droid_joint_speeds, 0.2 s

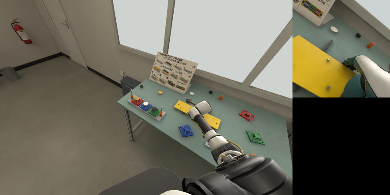R joints 7 37 66 7 -50 60, 420 -607 834, 7 2 -100, 51 -86 2, 96, tips 15 -13 123, 21 106 124, 4 106 126, -12 107 122, -28 104 102. Torso joints 453. Base. Head -22 45. Camera 66 -36 1558, 66 -26 -71, -37 -93 0

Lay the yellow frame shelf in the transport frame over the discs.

[0.00, 0.00, 0.00, 0.00, 0.00, 0.00, 0.00, 0.000, 0.021, 0.007, 0.000, 0.000, 0.000, 0.000, -0.025, 0.000, -0.001, -0.023, 0.001, 0.000, -0.018, 0.012, 0.000, 0.000, 0.000, 0.00, 0.00, 0.00]
